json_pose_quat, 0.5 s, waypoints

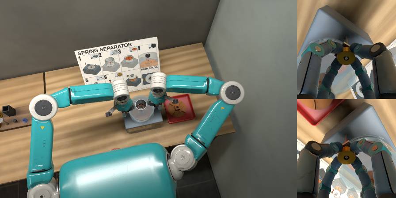R 360 -240 162, 0 1 -100, -12 99 1, 21, tips 0 -17 122, 17 0 123, 0 17 122, -17 0 123. L 360 -79 161, 0 1 -100, 19 98 1, 20, tips 0 16 123, 17 0 122, 0 -17 122, -17 0 122. Base. Camera -77 -110 1246, 39 -8 -92, -21 -98 -1
{"right": {"position": [0.360, -0.240, 0.162], "rotation": [0.001, -0.058, 0.998, 0.003], "gripper": 0.021, "thumb": [0.000, -0.017, 0.122], "index": [0.017, 0.000, 0.123], "middle": [0.000, 0.017, 0.122], "ring": [-0.017, 0.000, 0.123]}, "left": {"position": [0.360, -0.079, 0.161], "rotation": [0.001, 0.093, 0.996, 0.003], "gripper": 0.020, "thumb": [0.000, 0.016, 0.123], "index": [0.017, 0.000, 0.122], "middle": [0.000, -0.017, 0.122], "ring": [-0.017, 0.000, 0.122]}, "base": [0.000, 0.000, 0.000]}

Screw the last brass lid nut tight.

{"right": {"rotation": [0.001, 0.003, 1.000, 0.003], "gripper": 0.027, "thumb": [0.000, -0.020, 0.123], "index": [0.020, 0.000, 0.123], "middle": [0.000, 0.021, 0.123], "ring": [-0.021, 0.000, 0.123]}, "left": {"rotation": [0.001, 0.093, 0.996, 0.002], "gripper": 0.005, "thumb": [0.000, -0.004, 0.112], "index": [-0.010, -0.003, 0.105], "middle": [0.002, 0.014, 0.100], "ring": [0.011, -0.003, 0.103]}}
